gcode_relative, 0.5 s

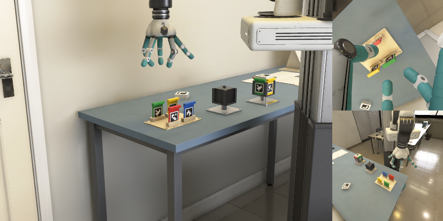R 436 -75 1068, 0 0 -100, 74 -67 0, 55, tips 0 -35 147, 111 -36 131, 21 28 147, -21 29 146, -110 -36 131. Base. Camera 277 1360 1292, 10 -96 -27, -100 -10 -2

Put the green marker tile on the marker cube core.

G91 G1 X11.7 Y-42.7 Z-55.8 A0.0 B0.1 C0.5 S30.3
M100 (thumb) 0.0 10.9 -1.0
M100 (index) -1.4 0.0 1.4
M100 (middle) -6.8 -8.4 -0.8
M100 (ring) 5.4 -8.0 0.6
M100 (little) 1.4 0.0 1.5
